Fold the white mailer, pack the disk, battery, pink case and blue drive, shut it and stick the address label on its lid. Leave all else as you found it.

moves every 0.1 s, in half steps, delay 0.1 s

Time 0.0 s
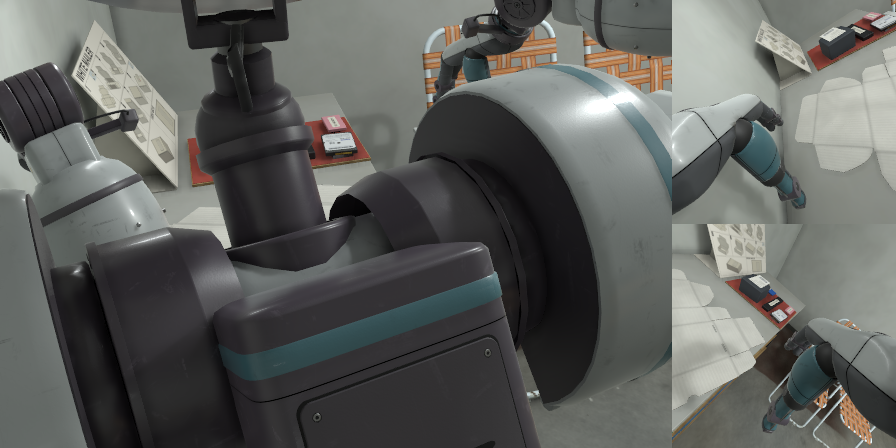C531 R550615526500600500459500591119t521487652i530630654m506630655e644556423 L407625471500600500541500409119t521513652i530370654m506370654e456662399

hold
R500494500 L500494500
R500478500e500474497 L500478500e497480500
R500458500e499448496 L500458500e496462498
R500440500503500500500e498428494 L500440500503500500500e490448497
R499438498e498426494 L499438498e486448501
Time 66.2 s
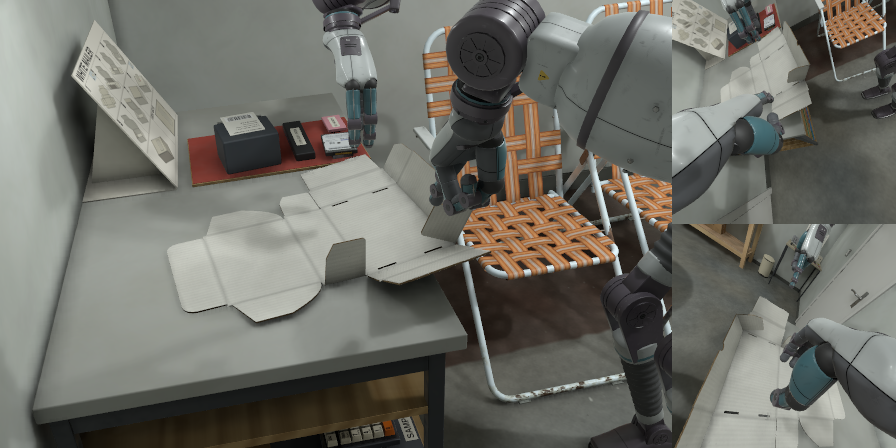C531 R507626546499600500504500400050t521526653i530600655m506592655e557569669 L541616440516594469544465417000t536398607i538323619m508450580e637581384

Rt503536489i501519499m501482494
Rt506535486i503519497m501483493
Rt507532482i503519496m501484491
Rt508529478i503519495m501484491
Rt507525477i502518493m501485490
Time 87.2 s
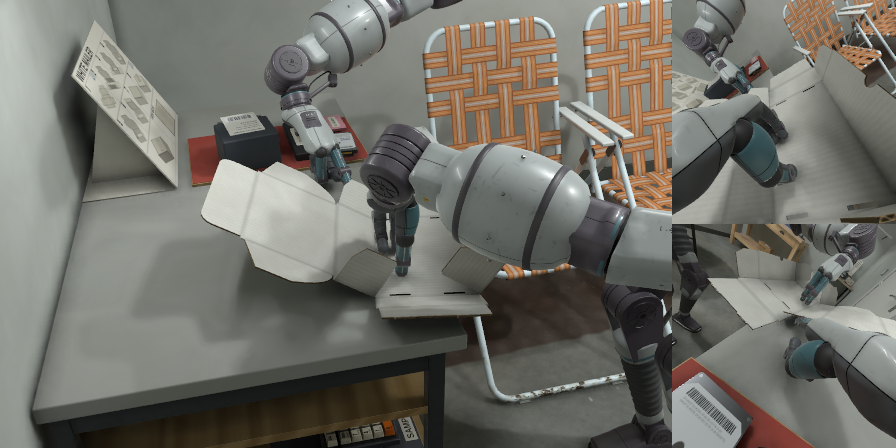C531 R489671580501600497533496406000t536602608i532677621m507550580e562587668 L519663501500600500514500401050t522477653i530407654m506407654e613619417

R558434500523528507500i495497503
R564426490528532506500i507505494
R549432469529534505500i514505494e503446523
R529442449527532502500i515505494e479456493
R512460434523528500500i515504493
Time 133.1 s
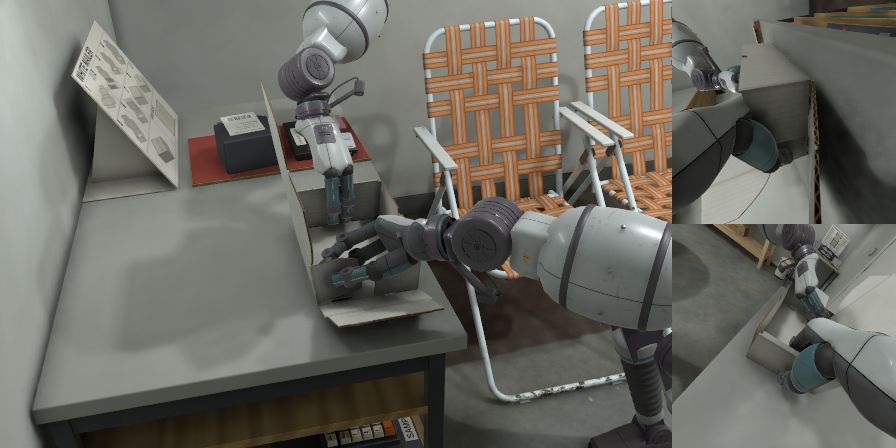C531 R495663541500600500519500402007t521553652i530581654m506581653e544562650 L494656478409539485516500401000t523453653i530432654m505433656e645627406

Lt500501500i500499500m500499500
Lm500498500
Lt500505500i500495500m500495500
Lt499510499i500492500m500490499
Lt499512500i500489500m500488499
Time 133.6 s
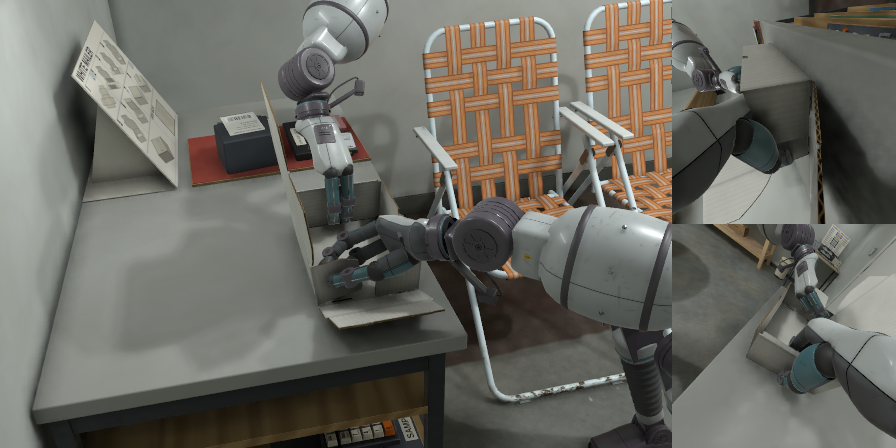C531 R495663541500600500519500402007t521553652i530581654m506581653e544562650 L495656478409539485516500401007t523456653i530428654m505429655e645627406

Lt499512500i500488500m500487499
Lt499511500i500488500m500488500
Lt500510500i500490500m501490500
Lt500506500
Lt500502500
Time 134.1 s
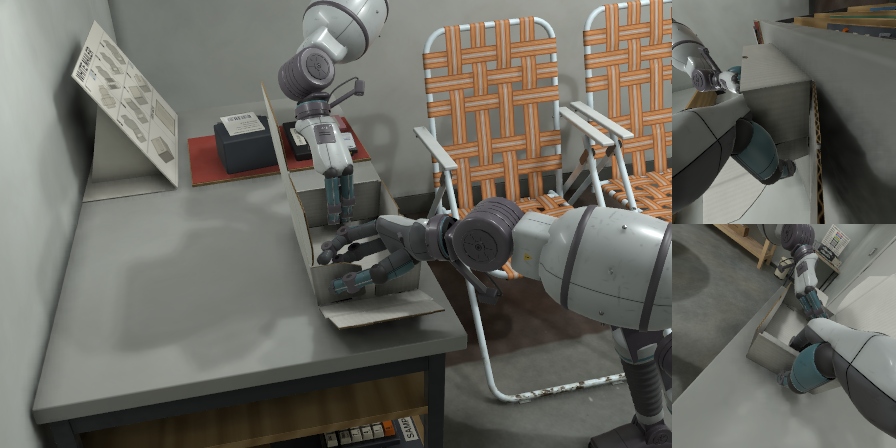C531 R495663541500600500519500402007t521553652i530581654m506581653e544562650 L495656478409539485516500401039t521472653i530412654m505412655e645627406

hold
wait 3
L503490500
L508470501
L517452502
L523442507500502497500e510488487
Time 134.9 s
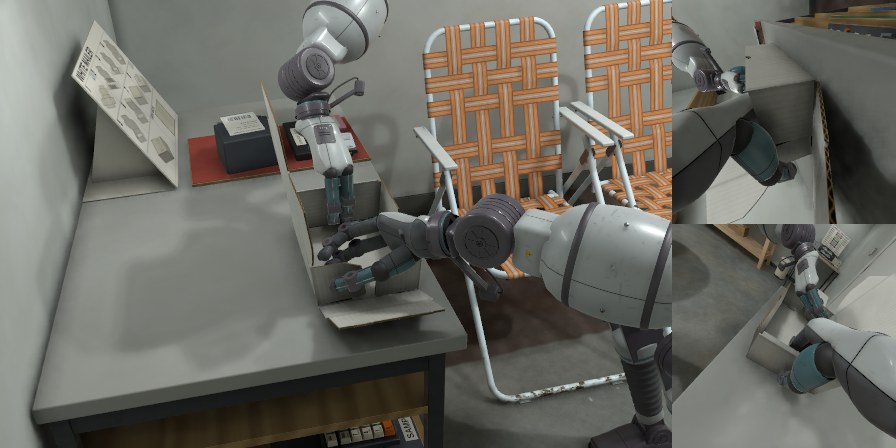C531 R494663541500600500519500402007t521553652i530581654m506581653e544562650 L496653478409539485516500401044t521474653i530410655m506409654e646626405

L526446517505504491500
L526454533511506478500
L529466556520510464500
L536470581527516448500
L540472596534520437500
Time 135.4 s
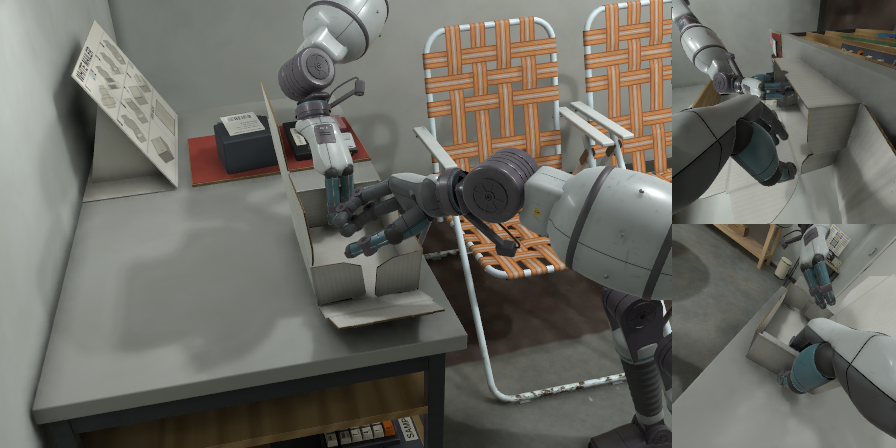C531 R495663541500600500519500402007t521553652i530581654m506581653e544562650 L502642485415552492513505401044t521474653i530410655m506409654e643622402

L541472600535522431500
L535478602533520435500
L523486609529518444500
L508498613522512460500
L490508613513508477500
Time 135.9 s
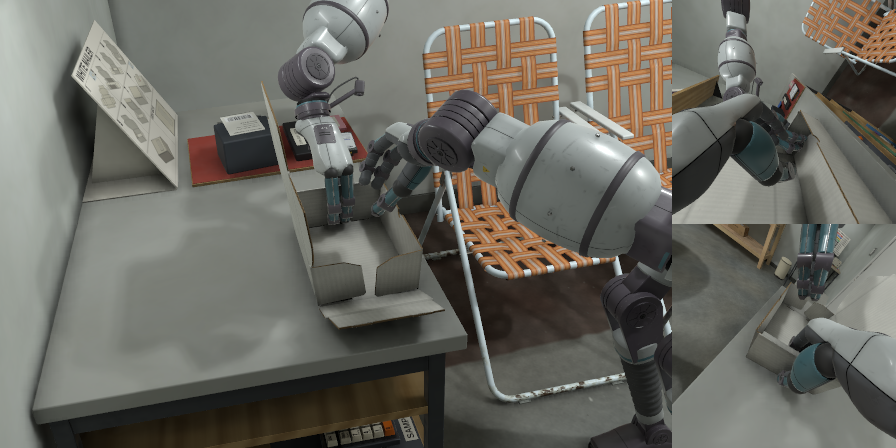C531 R495663541500600500519500402007t521553652i530581654m506581653e544562650 L513638511453585522506528404044t521474653i530410655m506409654e624618407

L484522592
L483532559
L491538527
Rt501502500 L498536507
L500532497
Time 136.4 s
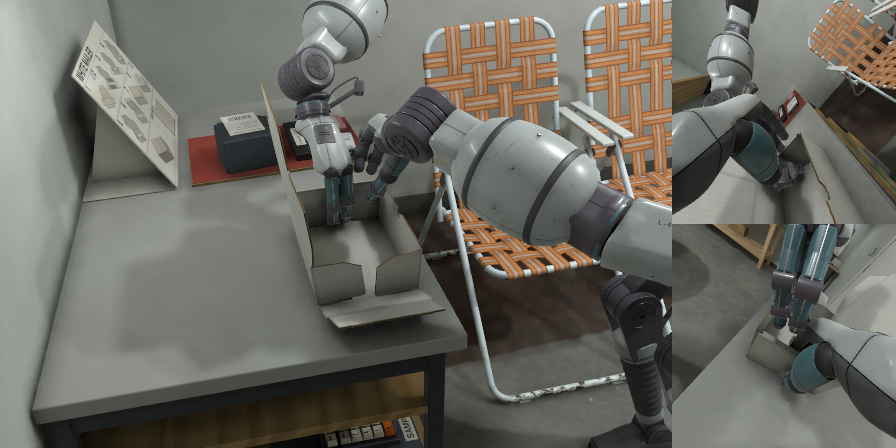C531 R494663541500600500519500402007t521553652i530581654m506581653e544562650 L511644531462588528505532405044t521474653i530410655m506409654e614624420

Rt501502499 L500526497
Rt501503499i500498500m500498500 L500518497
hold
L500504500
hold
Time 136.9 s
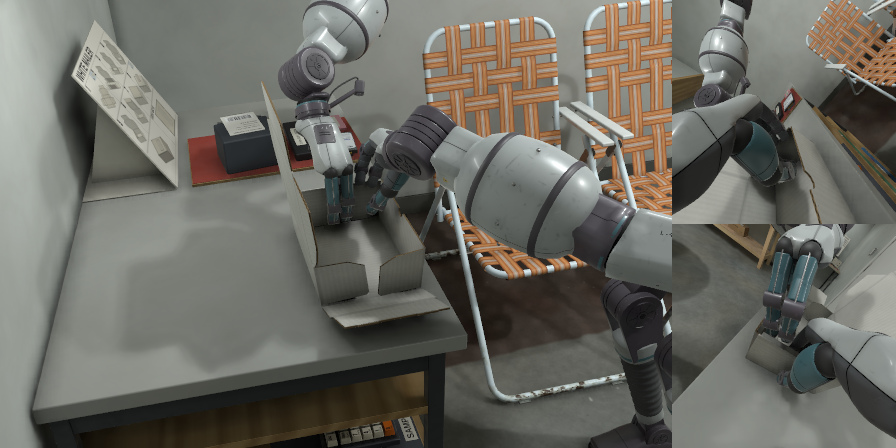C531 R495662541500600500519500402007t522553653i530580654m506580653e544562650 L511649530462588528505533406044t521474653i530411654m506409654e615626421

Rt500504499
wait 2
L498486504500496500500i501498501
Rt501504499 L498474507500494500500
L497474512500494500500
L496488514
Ri500498499m500497499 L496504511500498500500i500500499
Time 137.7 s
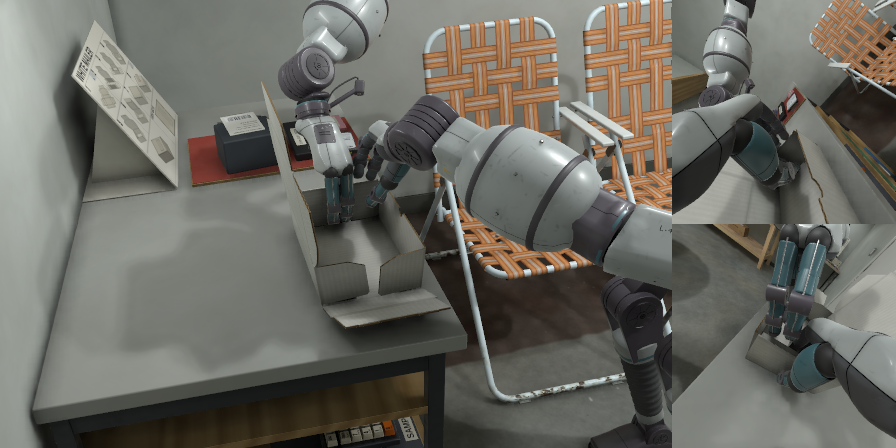C531 R495662541500600500519500402007t521553653i530580654m506581654e544562650 L511645532461588527509532406045t521474653i530409655m506409654e614625421

L497514502i499501499
L499522498
Ri500498500 L499518498
L499514498
hold
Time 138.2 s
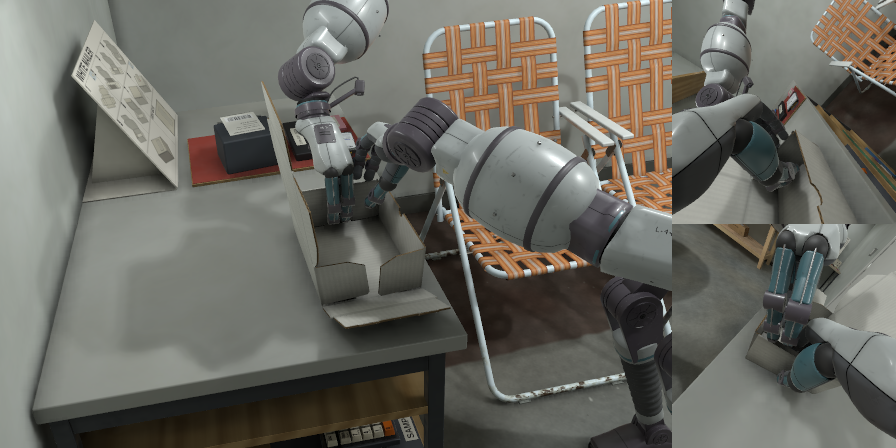C531 R495662541500600500519500402006t521553653i530580654m506580653e544562650 L510647533461588527509533406045t521474653i529409654m506409654e614626422

Li501501501
Li501502501
hold
Li501503500
hold
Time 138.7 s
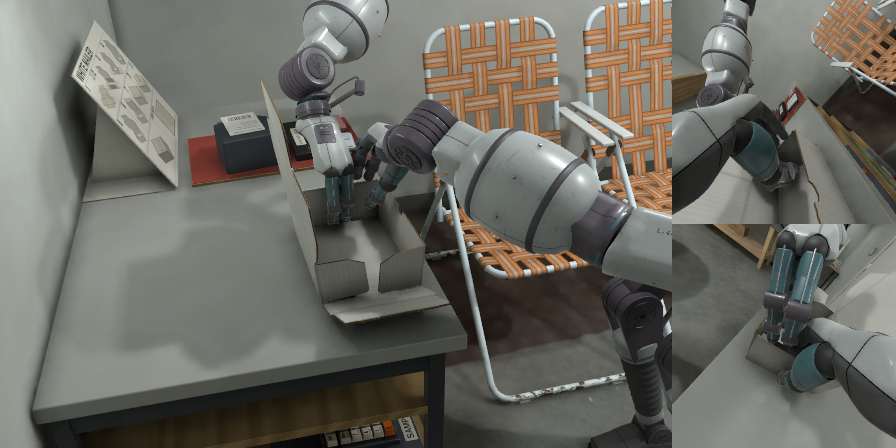C531 R495662541500600500519500402006t521553653i530579654m506580653e544562650 L510647532461588528509534406045t521474653i529408655m506409654e615626422

L499514498i501503500
L499516498
L500518497i501503500
L500520497
L500520497
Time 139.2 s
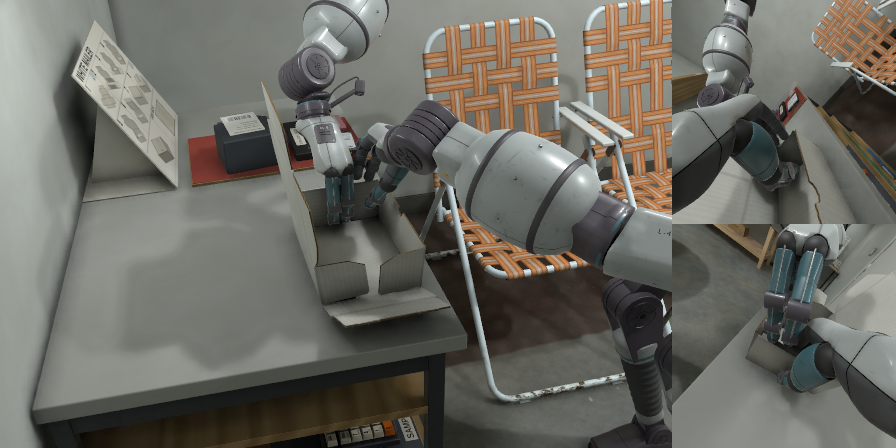C531 R495662541500600500519500402006t521553653i530579654m506580653e544562650 L510647532460587528509534406045t521474653i529408655m506409654e615627422

Li502505499
hold
L499518498i502506499
Li502507500
hold
Li501508500
L500516500
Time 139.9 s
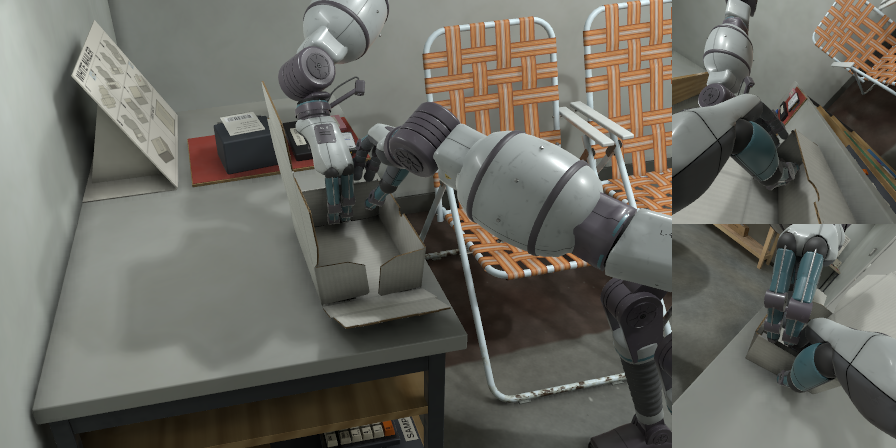C531 R495662541500600500519500402006t521553653i530579654m506580653e544562650 L510647532460587529509535407045t521474653i530407655m506409654e615627422

L500508500i501509499
L500498503494502499500
L498490501i501509499
L500486500
L500488497i500505499
Li500499500
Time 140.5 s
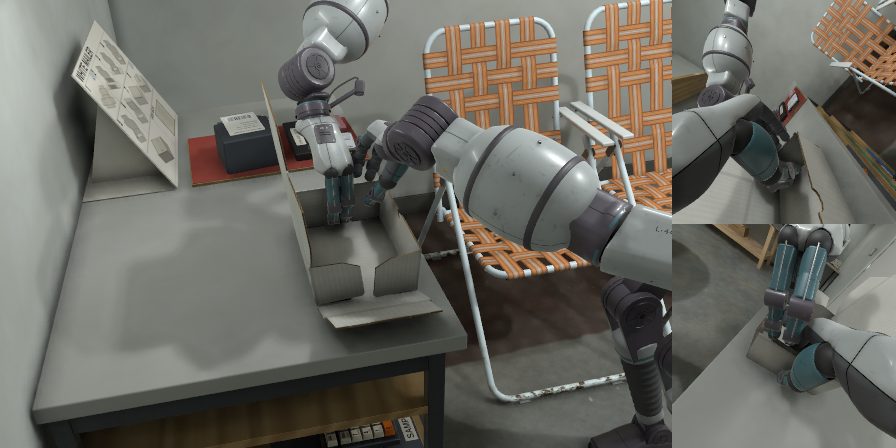C531 R495662541500600500519500402006t522553653i530580654m506580653e544562650 L510645532461588527508533406041t521474653i531416654m506409654e614625421

Li499494500
Li499494501
Li499495500
L500504500
L500512500i500499500
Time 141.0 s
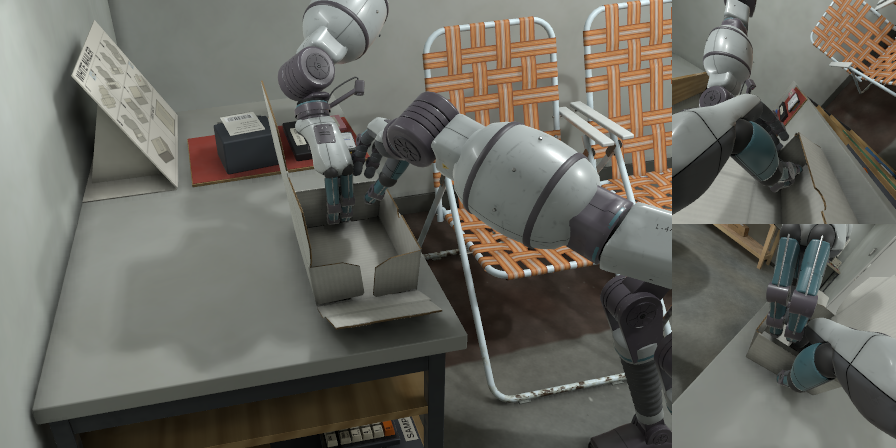C531 R495662541500600500519500402006t522553653i530580654m506580653e544562650 L510645532461588527508532406044t521474653i530410654m506409654e614625421

L501518502
L503520500
L502516499
L500518497
L500518500
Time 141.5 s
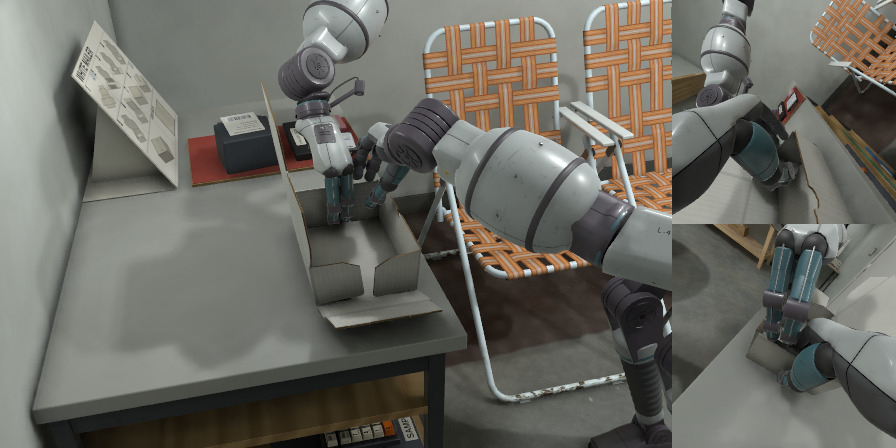C531 R495662541500600500519500402006t522553653i530580654m506580653e544562650 L511647532460588527508533406045t521474653i529409654m506409654e615626422

Li501502500
Li501503500
Li502504500
hold
Li502505500
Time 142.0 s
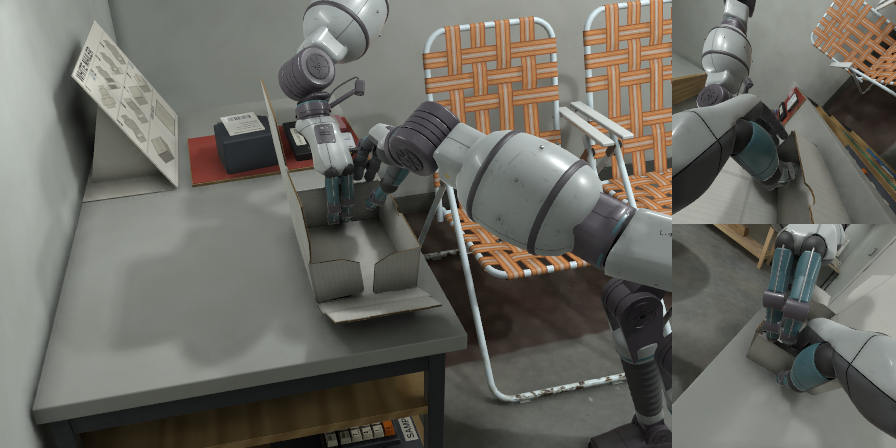C531 R495662541500600500519500402006t522553653i530580654m506580653e544562650 L511647532460587528508534406045t521474653i529407654m506409654e615627422

hold
L500514500i502506500
L500500500e491488495
L502486499490500497500
L500480500482498496500i501505500
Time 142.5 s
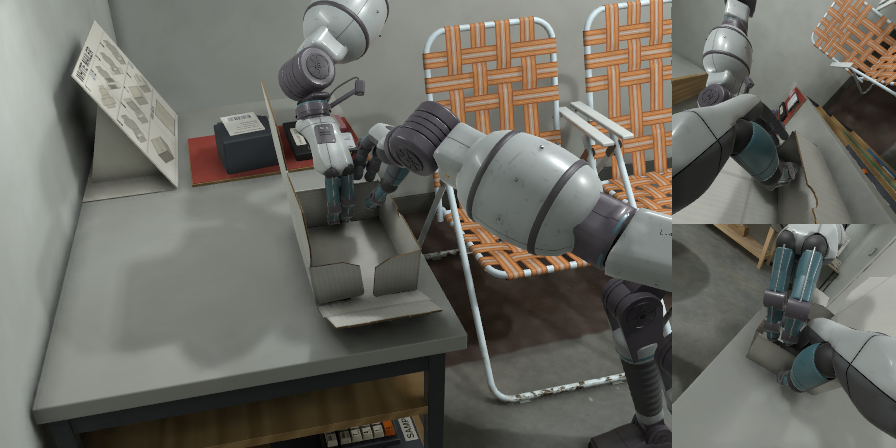C531 R495663541500600500519500402006t522553653i530580654m506580653e544562650 L511647532461588528508534406044t521474653i531410655m506409654e614625421

L500478503469494496500
L502478509452490494500i499499500
L501478514437486491500i499497500
L498478517430484492500i499496500
L495482517430482492500
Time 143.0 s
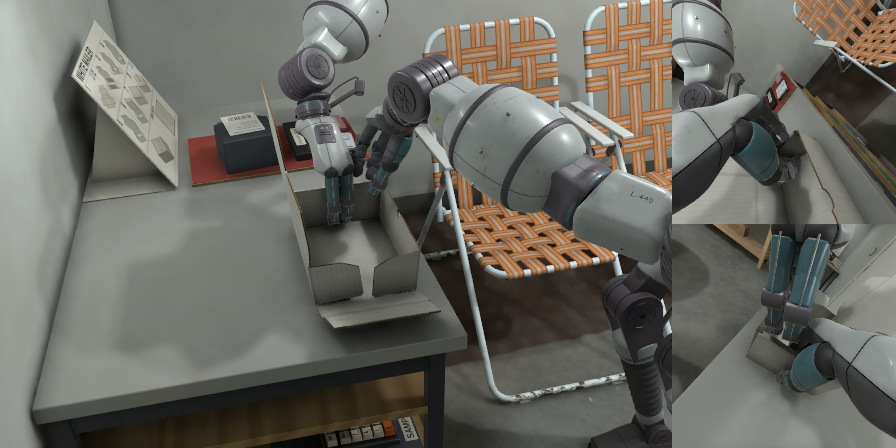C531 R495662541500600500519500402006t522553653i530580654m506580653e544562650 L511642532464593497515503401043t521474653i530412655m506409654e601616424

L496488514442484495500
L499494511458488495500
L502508509476494496500
L501516507
L499524506
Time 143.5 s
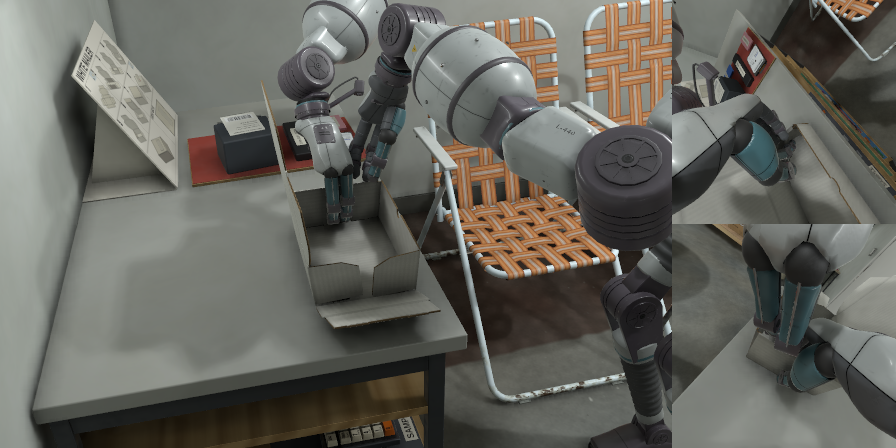C531 R494662541500600500519500402006t522553653i530580654m506580653e544562650 L510640533470584454525461412044t521474653i530410655m506409654e582604438

L499522506
L501520504
Li501493501
Li501490502
Li502488502
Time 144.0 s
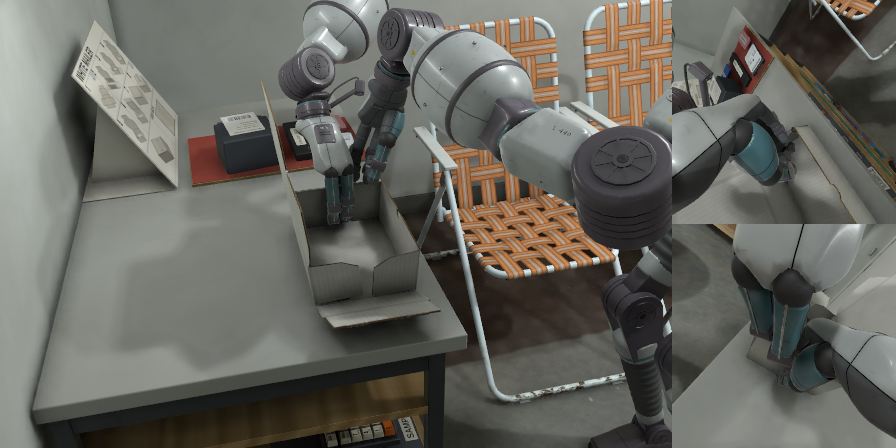C531 R495663541500600500519500402006t522553653i530580654m506580653e544562650 L510642535471584455526461411040t521474653i529418653m506409654e582605440

Li502486502
Li502485502
Rt500505499 Li502484502
Rt501513495i500493498m500495498 L503506498i502483503
Rt503525489i500485495m500491497 L506488495i503482503
Rt504533483i500480492m501488495 L514472482i503483502
Ri499480493 L524462463
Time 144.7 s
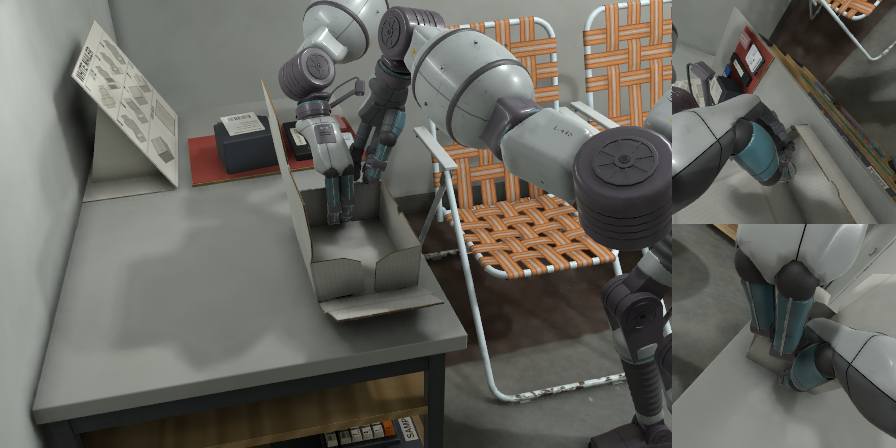C531 R495663541500600500519500402004t521554653i530579654m506579653e544562650 L511641534471584454526461412045t521474653i530408655m506409654e582605439

L526462433502500499500i501498500
Rt504531485 L520470403506500495500i498509499
L509482376513500490500i498511499
L499494363517500486500i498509499e577484401
L495504356520500487500
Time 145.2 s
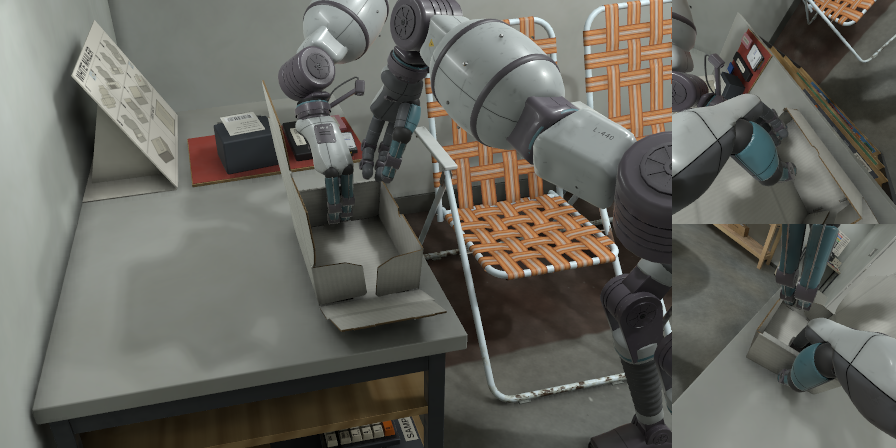C531 R495662541500600500519500402003t521555652i529579654m506579653e544562650 L516633516473586458524463410046t521474653i530405655m506409654e591601423

L498508353520500487500i500502500
L502508351520500487500
L499504350520500487500
L498502349520500487500
L496504347520500487500
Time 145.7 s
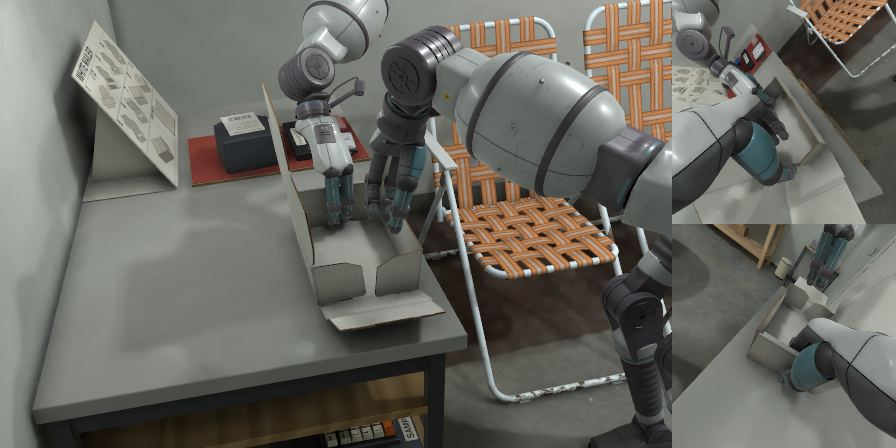C531 R495662541500600500519500402003t521555652i529579654m506579653e544562650 L516634476484596476520479404044t521474653i530410655m506409654e616598399

L498506346519500485500e553480461
L499506348519500485500e541480468
L498506353518498488500e528484478
Rt504530485m500487495 L497510364518498488500e516490488
L499522389514500489500
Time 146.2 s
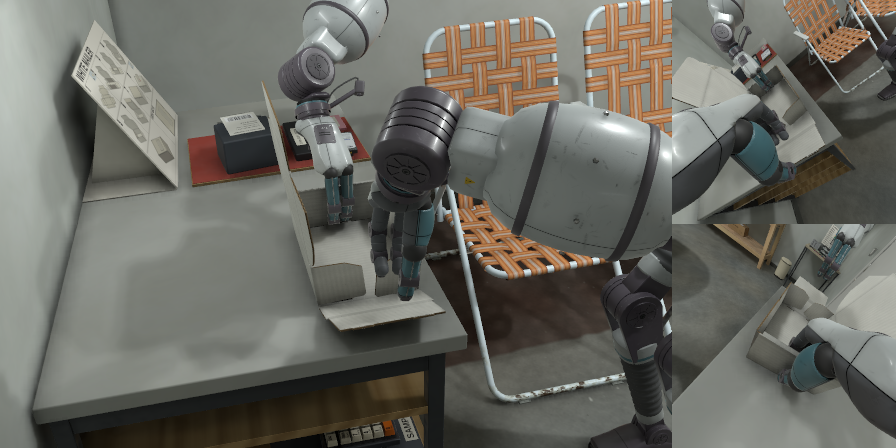C531 R495663541500600500519500402003t521555652i529579654m506579653e544562650 L516635439495600493518495402044t521474653i530410655m506409654e626594392

L499538422508500491500
L501558456503500495500
L499572483
L500578500
L499572506
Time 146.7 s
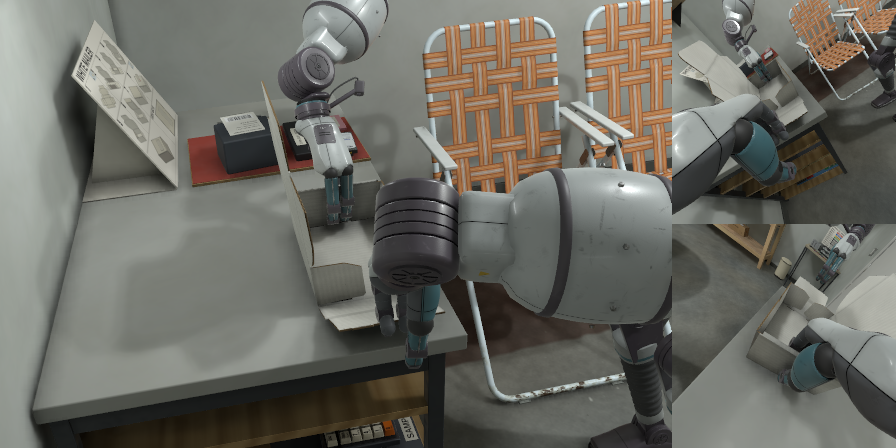C531 R495663541500600500519500402003t521555652i529579654m506579653e544562650 L516648424500600501518501402044t521474653i530410655m506409654e626598394

L502552506
L501526504
L500506503500500500500
hold
hold
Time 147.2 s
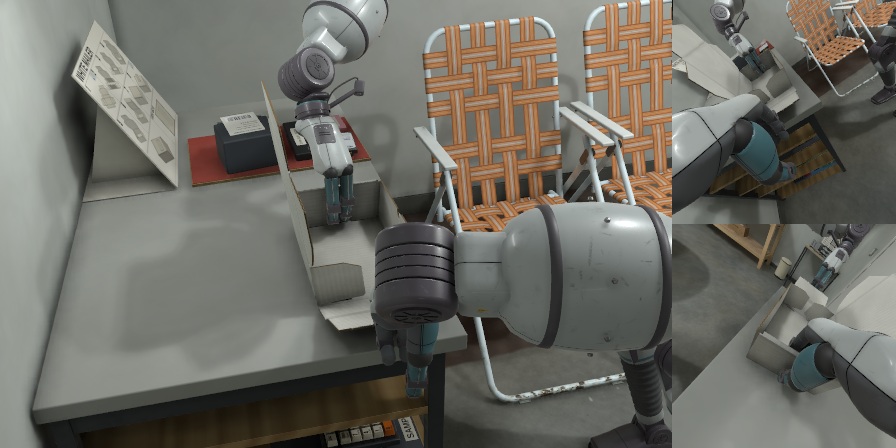C531 R494663541500600500519500402003t521555652i529579654m506579653e544562650 L516656425500600500518500402044t521474653i530410655m506409654e626601396

hold
Rm501486494
hold
R503500500
hold
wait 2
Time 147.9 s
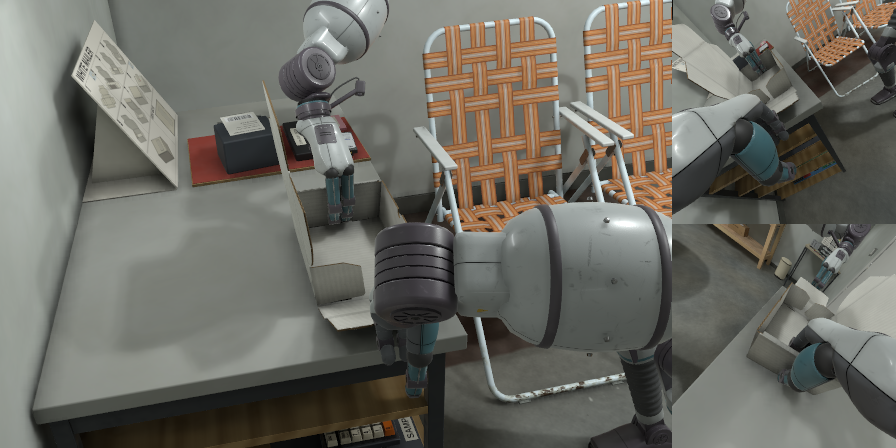C531 R495663541500600500519500402003t521555652i529579654m506579653e544562650 L516657425500600500518500402044t521474653i530410655m506409654e626601396

L501492514
L501480530e502492496
L495460542e496486495
L492444545e490484497
L491440550500500500500e486486501
L491444553m499496501
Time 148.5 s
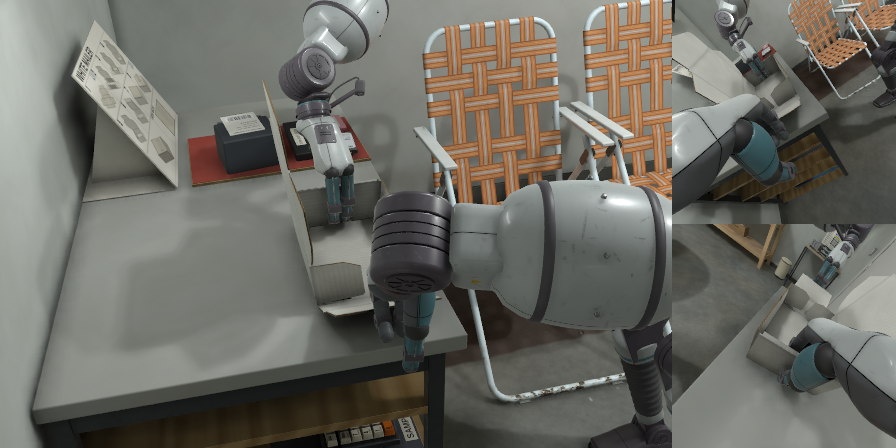C531 R495663541500600500519500402003t521555652i529578654m506578653e544562650 L516649432500600500518500402042t521474653i530410655m506413654e625599395

L491454556m499495501
L489464554
Ri500481493m500486493 L493480536m500495501
Rt505530486 Lm500496501
hold
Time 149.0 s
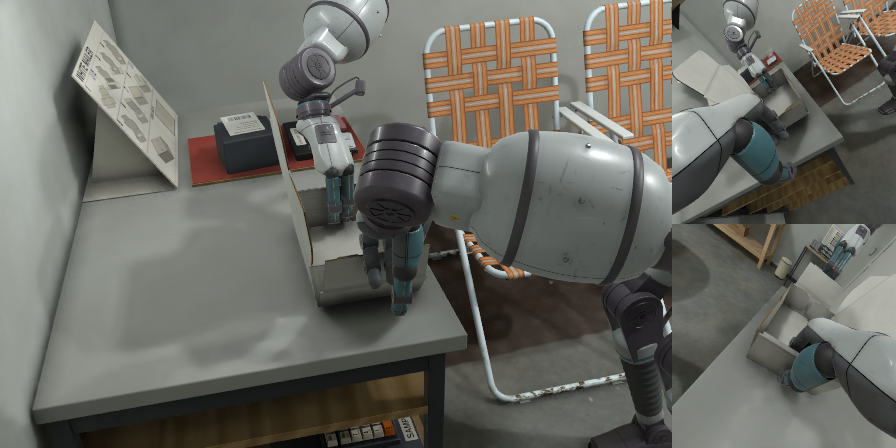C531 R495663541500600500519500402003t521555652i529578654m506578653e544562650 L513638444500600500518500402044t521474653i530410655m505409655e621597396

hold
L494492525
L490482551
L486476572m500500499
L485476578
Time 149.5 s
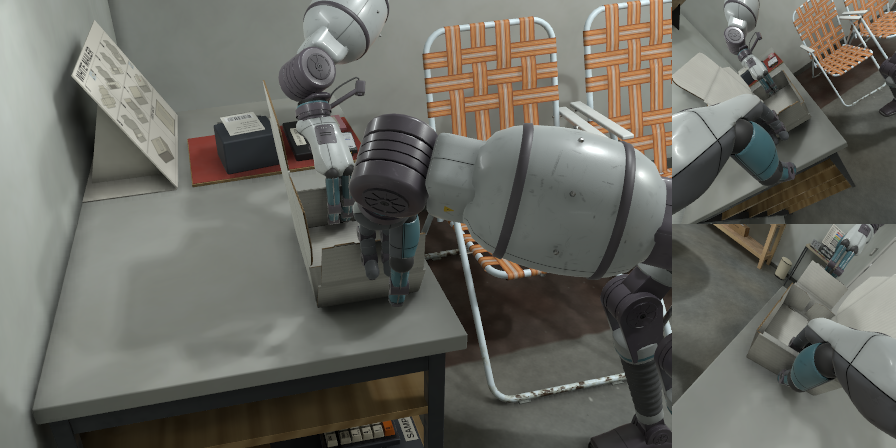C531 R495663541500600500519500402003t521555652i529578654m505578653e544562650 L513637448500600500518500402045t521474653i530410655m505408655e619597397

L487484574e469500519
L489492567m501500500e472500517
L492500560
L492502560
L490506559m500500501
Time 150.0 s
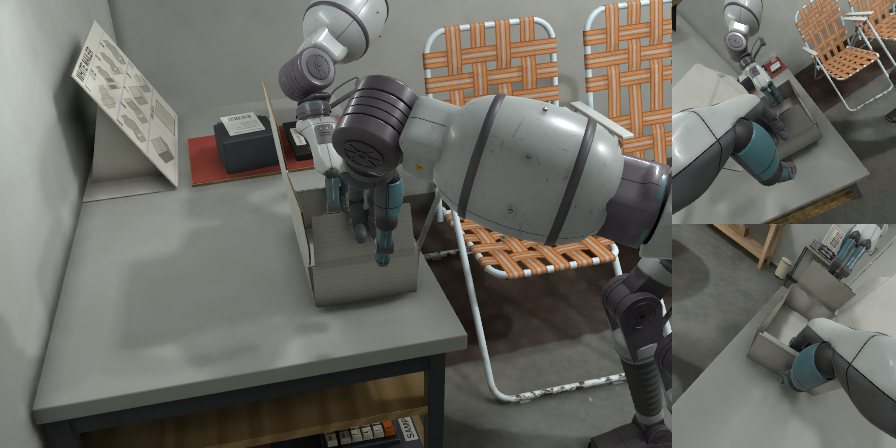C531 R495663541500600500519500402003t521555652i529578654m505578653e544562650 L510633466500600500518500402044t521474653i530410655m506409654e612598402

L491516556
L491528550
L492536545
L493544536
L496550527
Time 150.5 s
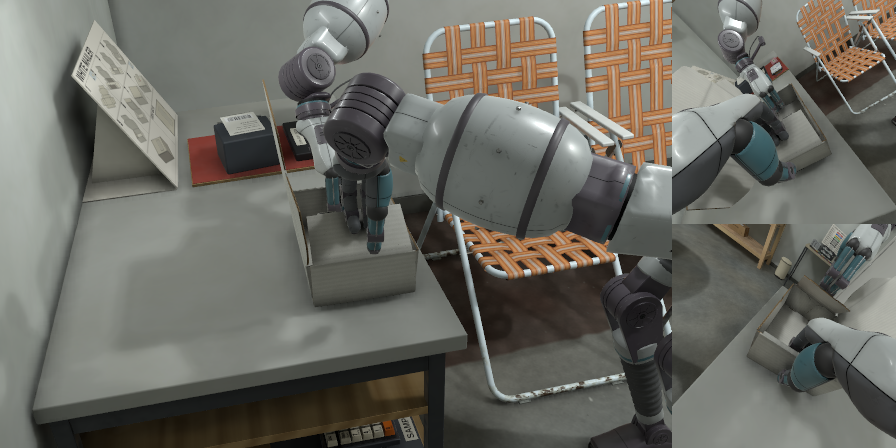C531 R495663541500600500519500402003t521554653i529578654m505578652e544562650 L507639480500600500518500402042t521474653i530412654m506410655e607603409

L496554518i500497500
L496552508i500497500e503514508
L498548501m499499500
L502546499m499498500
L503544500
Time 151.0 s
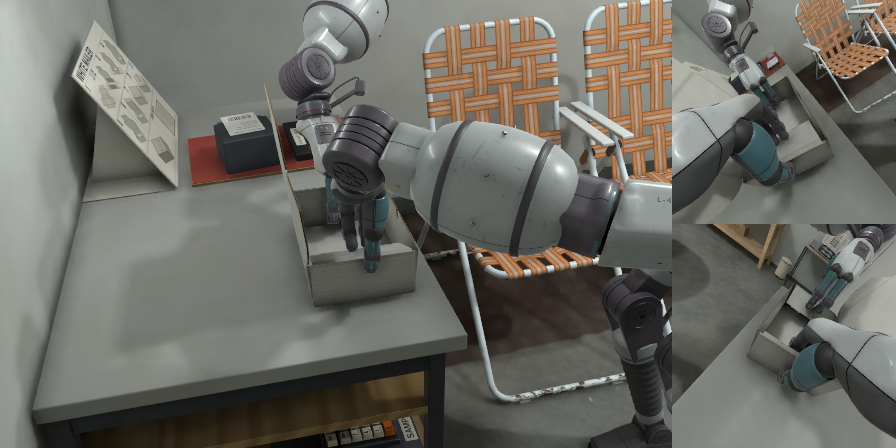C531 R495663541500600500519500402003t521555653i529578654m505578652e544562650 L506651484500600500518500402044t521474653i530409654m506410654e607607411

L501538502
Rt504530486m502486493 L500524500i500501500
hold
Lt501494500i500503500m501501500
Lm501502500
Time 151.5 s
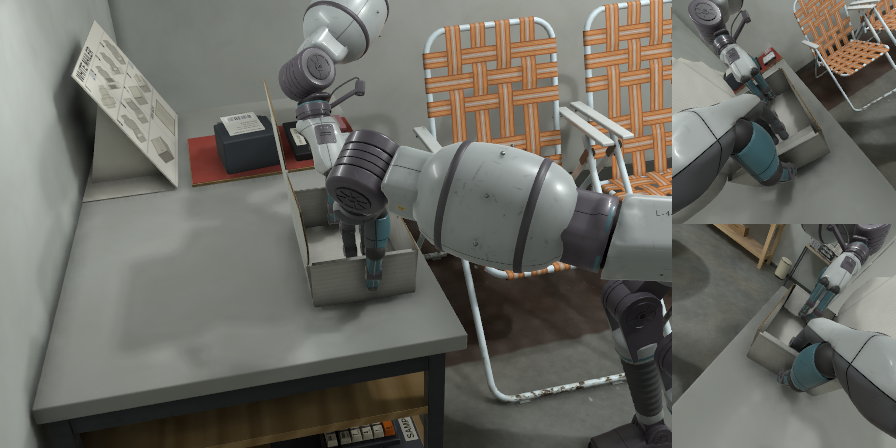C531 R495663541500600500519500402003t522555653i529578654m506578652e544562650 L506657484500600500518500402046t521475653i530410654m505408654e608609412

Lt501493499
L500504497t500492499i500504500m500503500
L501510494t500492498i500505499m500504499
L501514492t500491499i500506499
L503516490t501491499i500506499m500504499
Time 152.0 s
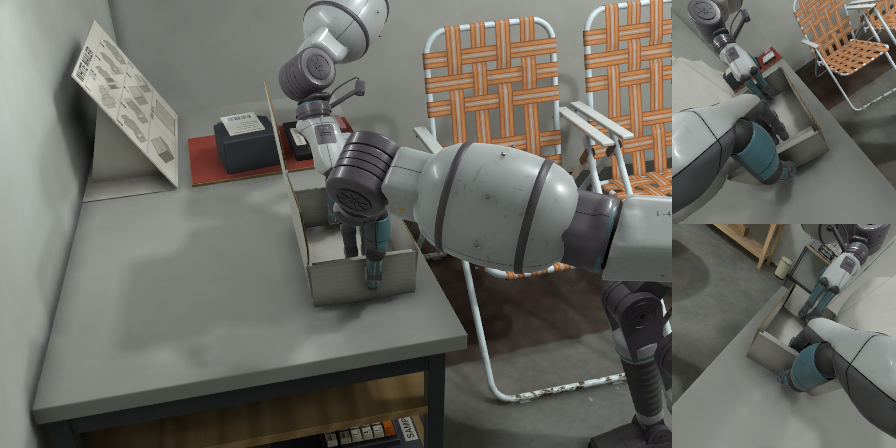C531 R495663541500600500519500402003t522555653i530578654m506578652e544562650 L507658483500600500518500402040t521471653i530411655m506410654e608609412

L501514492t501492499i500506499
L501512492t501492499i500506499m500503500
L499510493t501492499i500506499m500503500
L501510492t501492498i500506499m500503500
L501508494t500491498i499506499m500504500
